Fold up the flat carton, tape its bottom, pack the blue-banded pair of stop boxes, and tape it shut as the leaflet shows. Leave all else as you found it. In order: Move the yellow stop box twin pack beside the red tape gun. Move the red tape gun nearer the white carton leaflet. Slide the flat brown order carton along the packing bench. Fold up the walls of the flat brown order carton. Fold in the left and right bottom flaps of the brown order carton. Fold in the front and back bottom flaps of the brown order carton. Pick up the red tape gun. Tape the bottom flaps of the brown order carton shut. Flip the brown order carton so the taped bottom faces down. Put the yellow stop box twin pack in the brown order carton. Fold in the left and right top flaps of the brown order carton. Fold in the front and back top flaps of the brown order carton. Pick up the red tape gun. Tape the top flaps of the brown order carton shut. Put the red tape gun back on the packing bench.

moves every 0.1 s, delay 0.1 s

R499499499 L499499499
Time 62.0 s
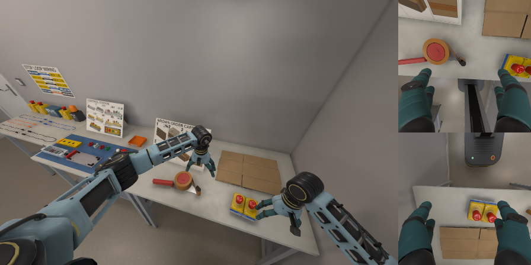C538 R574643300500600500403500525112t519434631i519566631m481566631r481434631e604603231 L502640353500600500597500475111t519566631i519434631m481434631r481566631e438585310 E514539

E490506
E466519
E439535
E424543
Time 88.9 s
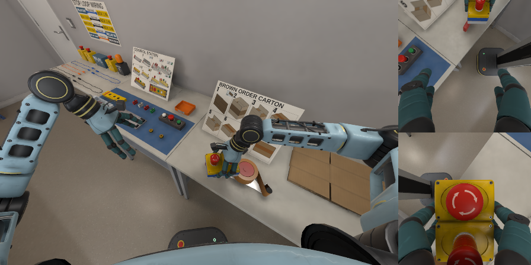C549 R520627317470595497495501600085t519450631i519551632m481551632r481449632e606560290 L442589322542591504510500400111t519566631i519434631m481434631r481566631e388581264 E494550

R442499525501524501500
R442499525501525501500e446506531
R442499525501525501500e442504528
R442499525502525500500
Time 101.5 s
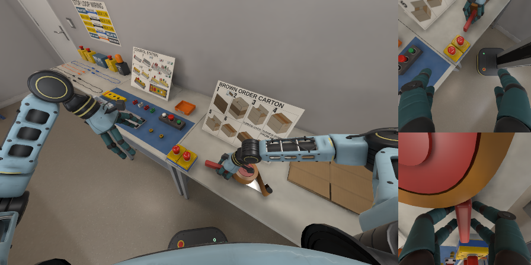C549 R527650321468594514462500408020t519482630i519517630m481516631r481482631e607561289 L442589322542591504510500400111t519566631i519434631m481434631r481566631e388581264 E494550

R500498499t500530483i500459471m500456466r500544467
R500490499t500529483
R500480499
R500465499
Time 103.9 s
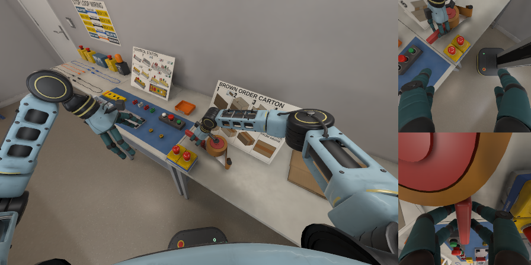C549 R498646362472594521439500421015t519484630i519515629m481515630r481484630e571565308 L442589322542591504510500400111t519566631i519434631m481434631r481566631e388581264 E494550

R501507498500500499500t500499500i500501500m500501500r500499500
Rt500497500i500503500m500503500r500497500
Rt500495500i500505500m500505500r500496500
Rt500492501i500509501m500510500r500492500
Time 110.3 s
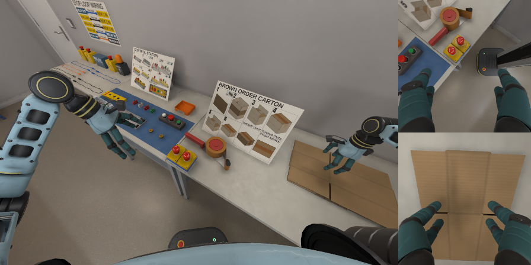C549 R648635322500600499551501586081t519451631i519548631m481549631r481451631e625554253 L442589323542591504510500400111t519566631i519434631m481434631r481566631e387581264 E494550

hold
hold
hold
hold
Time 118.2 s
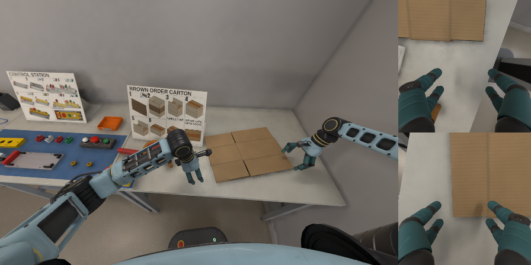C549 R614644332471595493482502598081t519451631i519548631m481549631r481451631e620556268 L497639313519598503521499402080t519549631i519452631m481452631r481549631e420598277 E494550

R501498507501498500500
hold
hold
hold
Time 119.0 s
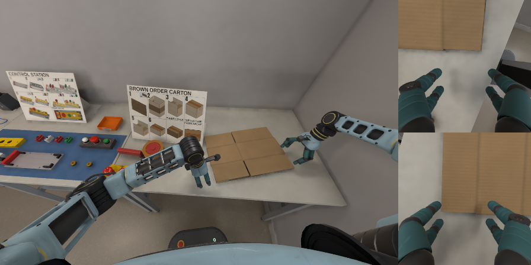C549 R615643337469595493478500597081t519451631i519548631m481549631r481451631e618556274 L503643312517598504522500402080t519549631i519452631m481452631r481549631e425600277 E494550

hold
hold
hold
R477499501501501497500
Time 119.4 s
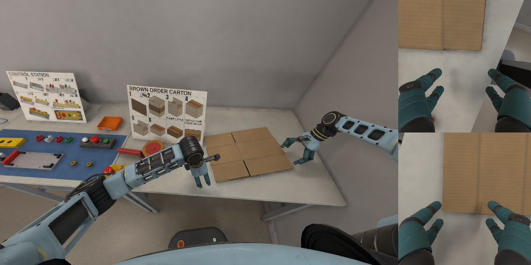C549 R615643337469595493478500598081t519451631i519548631m481549631r481451631e618556274 L502643312517598504522500402080t519549631i519452631m481452631r481549631e425600277 E494550

R455499503501501495500 L498499498
R436499505502501493500
R430498505502501492500e496494509
R428498505502501492500e492494515
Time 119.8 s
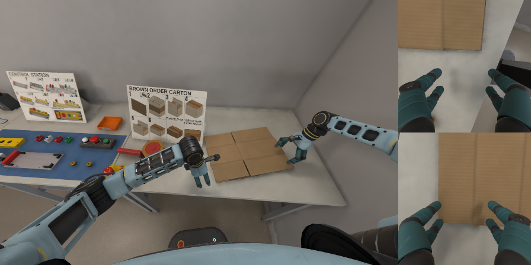C549 R605643338473596494479500598081t519451631i519548631m481549631r481451631e618555273 L502643312517598504522500402080t519549631i519452631m481452631r481549631e424600277 E494550

R428499505502501492500e488496521 L498499499
R428499505502501492500e484498526
R427499505502501492500e479496532 L498500499500501500500
R427499506502501492500
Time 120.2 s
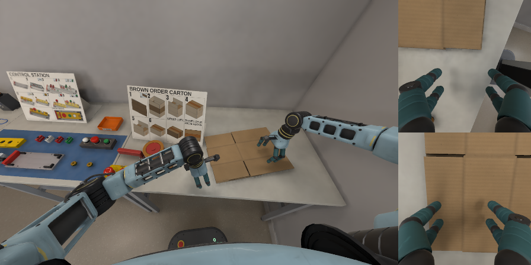C549 R583644341483598496480501598081t519451631i519548631m481549631r481451631e615555278 L502644312517598504522500402080t519549631i519452631m481452631r481549631e424600277 E494550

R428499506502501492500 L498499499
R428499506502501492500
R430500505503501492500 L498499498
R437507504503501493500 L498499498
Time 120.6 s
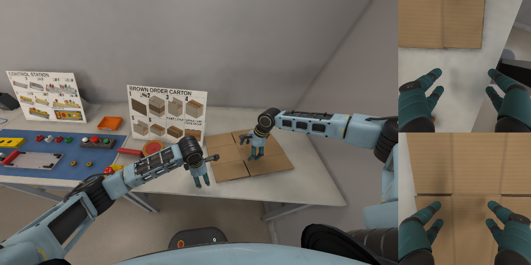C549 R560643343492600498481501598081t519451631i519548631m481549631r481451631e606553290 L502643312517598504521500402080t519549631i519452631m481452631r481549631e424600277 E494550

R447516503502501494500
R465522501 L498499498
R481524500e477511513
R493522499 L498499499
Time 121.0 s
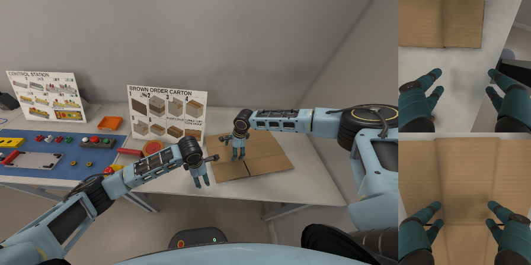C549 R543647345500600499482501598081t519451631i519548631m481549631r481451631e594556301 L502643311517598504521500402080t519549631i519452631m481452631r481549631e424600276 E494550

R499518497
R503512489
R506512479
R508511471
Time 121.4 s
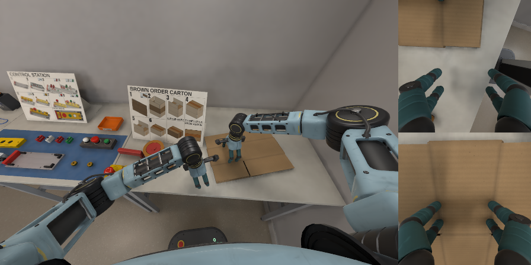C549 R541652345501600500482501598083t519451631i519550631m481550630r481452630e591558303 L501643312517598504521500402080t519549631i519452631m481452631r481549631e424600277 E494550

R510511466i500496500m500496501
R507511464m500495501r500496502
R504511463501499502500i500494500m500494501r500495502
R500511464i500493501e510500493
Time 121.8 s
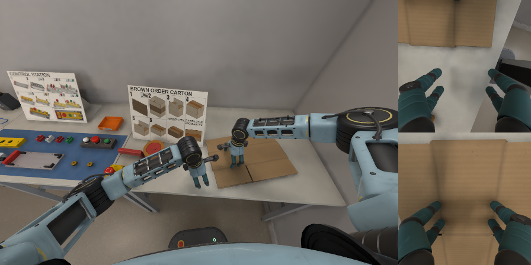C549 R543652337501600499482501598085t519451631i519552630m481552630r481454630e596557300 L501643312517598504521500402080t519549631i519452631m481452631r481549631e424600277 E494550

R498511464i500493501m500493501r500495502e510500493
R496511464501499502500i500493501m500493502r500495502
R497508464501499502500i500492501m500492502r500495502
R500493473
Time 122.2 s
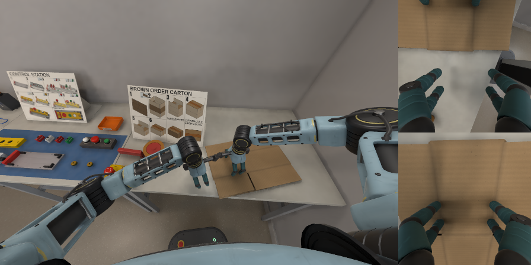C549 R542652327502600499481501598084t519451631i519551630m481551630r481452630e598555298 L501643312517598504521500402080t519549631i519452631m481452631r481549631e424600277 E494550

R507478484501500504500i500493501
R523472497500500505500m500495501
R539475505500500506500i500501500m500499500r500502500
R552485509499500507500i500504500m500503499r500503499 L499500498500501500500
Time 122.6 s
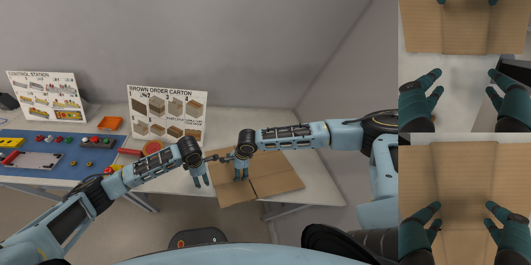C549 R543647320500600500480500598077t519451631i519544631m481545632r481448632e604553293 L501643311517598504521500402080t519549631i519452631m481452631r481549631e424600276 E494550

R560493511499500508500m500504499r500503499e534495458 L499500498
R564496512498500508500m500504499r500502499e529498458
R565498513498500508500e523501462
R565498513498500508500e518503467
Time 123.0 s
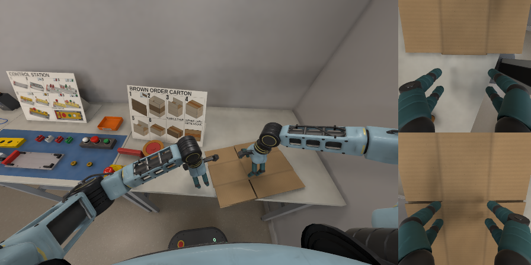C549 R561644324491600498480500598081t519451631i519548631m481547631r481451631e615552279 L501643312517598503520500402080t519549631i519452631m481452631r481549631e423600277 E494550

R565499513498500507500e513502474
R565498513499500507500
R565498513499500507500
R564498513499500508500
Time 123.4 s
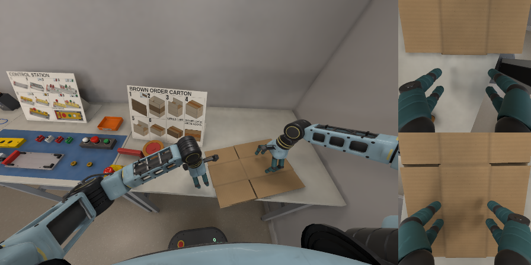C549 R582643328482598496480500598081t519451631i519548631m481549631r481451631e620553269 L501643311517598503520500402080t519549631i519452631m481452631r481549631e423600276 E494550

R564498512499500508500
R564498512499500507500
R561498512499500507500
R544498509
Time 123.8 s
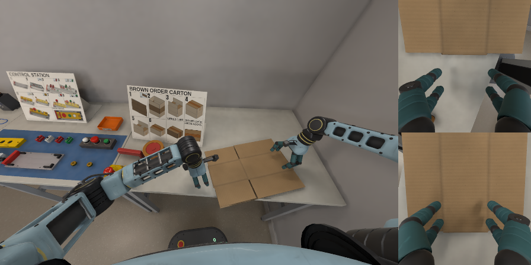C549 R603643332473596494480500598081t519451631i519548631m481549631r481451631e621554268 L501643311517598503520500402080t519549631i519452631m481452631r481549631e423600276 E494550

hold
hold
hold
hold
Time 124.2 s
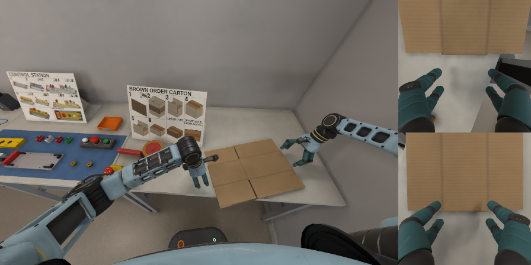C549 R614643335468595494480500598081t519451631i519548631m481549631r481451631e619555271 L501643311517598503520500402080t519549631i519452631m481452631r481549631e423600276 E494550

R500499499
hold
hold
R501508500 L504509500499500505500
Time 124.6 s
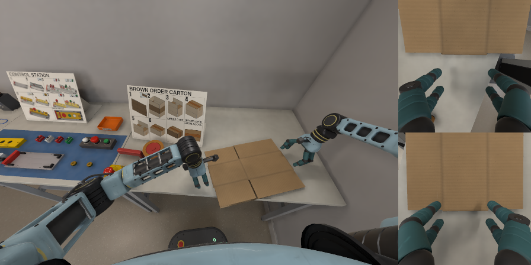C549 R614643335469595494480500598081t519451631i519548631m481549631r481451631e619555271 L501643311517598503520500402080t519549631i519452631m481452631r481549631e423600276 E494550

R503517500 L507518502498500509500
R502525500e491507518 L509527502497500513500
R499528500e491510517 L508529502498500514500
R494523499e493508512 L508525501498500510500
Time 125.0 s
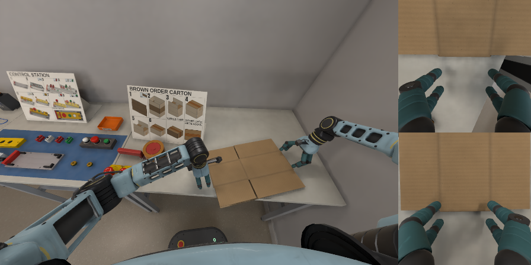C549 R615648335469595493480500598081t519451631i519548631m481549631r481451631e618556274 L503649312507600501520499402080t519549631i519452631m481452631r481549631e429600278 E494550

R491517497e495505508 L508519501500500506500
R491509497e497502505 L506511499
R494505496e498502504 L503505499
Re499505502 L501504499500500500500
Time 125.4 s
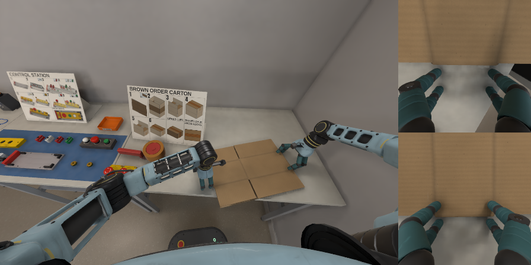C549 R613653336469595494480500598081t519451631i519548631m481550631r481451631e617558277 L505655313500600500520500402080t518548631i519451631m481451631r481549631e436600280 E494550

L501504500
Rm500498501r500501501
hold
hold
R496503498 L503503500
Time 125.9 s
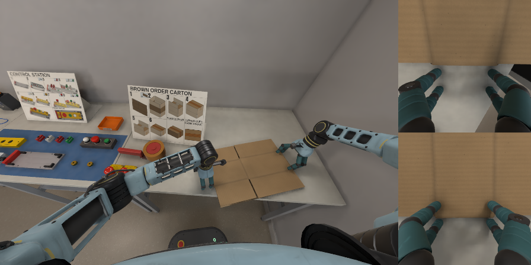C549 R613653336470595494480500598081t519451631i519548631m481550631r481451631e617558277 L506654313500600500520500402080t518548631i519451631m481451631r481549631e437599281 E494550

R494502497m500498501 L505502501
R491502497r500502501 L507501501
R491501497499500502500m500497501 L507501501t501500500
R491495497499499504500 L505501500
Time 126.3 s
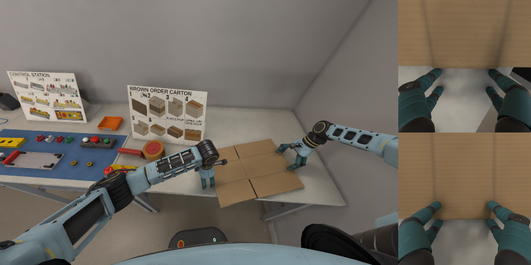C549 R612653335470595494480500598081t519451631i519548631m481550631r481450631e617558276 L507654314500600500520500402082t518549631i519451631m481451631r481549631e438599280 E494550

R492487497498499507500r500503501
R492476497497500511500r500503501 Lt501499500
R490466497497500512500m500497500 L502500499
R487457497498500510500m500496500 L502499499
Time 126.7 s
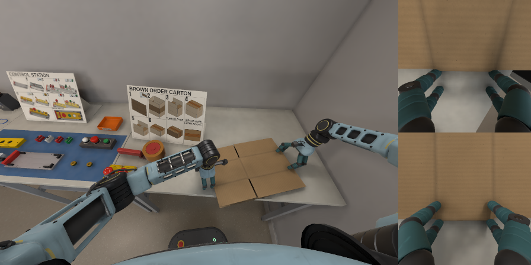C549 R611648334464593492480500598081t519451631i519548631m481550631r481451631e617557275 L507654313499600500520500402082t518550631i519452631m481452631r481549631e438599280 E494550

R483452496 L502498499t501498500
R479449495 L501497499500500498500
R476450494 L501496499501500496500
R471452493r500504500 L501495499502500490500t502499501
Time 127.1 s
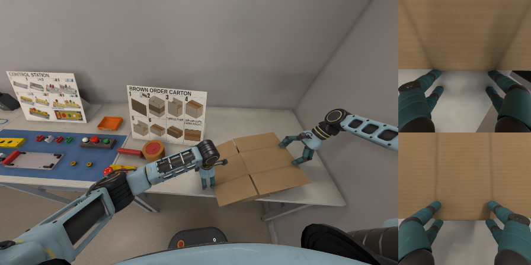C549 R607634334458591492480500598081t519451631i519548631m481548631r481450631e620554269 L507654313500600500520500402081t518549631i519451631m481452631r481549631e438599280 E494550

R467456492 L501495499504500483500
R462460490r500504500 L500495499505500478500
R459465490 L500495499505500475500t501499500
R457471489 L500495499505499475500e464508479
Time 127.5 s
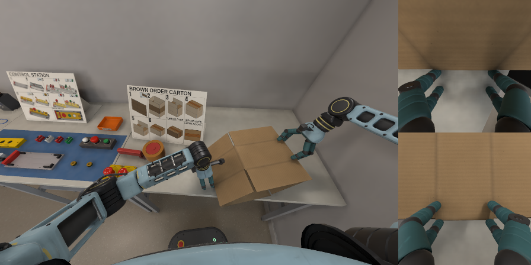C549 R597620332458590492480500598081t519451631i519548631m481548631r481451631e623552262 L507653313516599503520500402081t519548632i519451631m481452631r481549631e431601277 E494550

R456476489 L501495499505499474500i500504500m500504500r500495500
R455483489 L502496500506499474500t500495500i500510500m500510500r500489500
R455489489 L503497500506500474500t500493500i500513500m500512500r500488500
R455496489 L502497500506500475500t500494500i500508500m500506500r500494500
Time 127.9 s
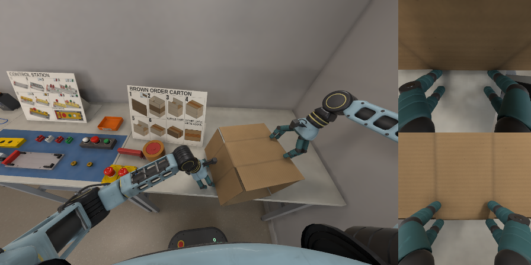C549 R584612329458590492480500598081t519451631i519548631m481548631r481452631e624551260 L508652313542590508520500402076t519547631i519455631m481457631r481543631e421604270 E494550

R458502489m500498501 L498497499505500477500t500497500i500503500m500501500r500500501
R467505491 L480495496505499480500t500505501i500494502m500493502r500508502
R477508493 L463489493504499483500t500515501i500483501m500482501r500519501
R485509495 L461473492503499485500t500520500i500476500m500476500r500524500
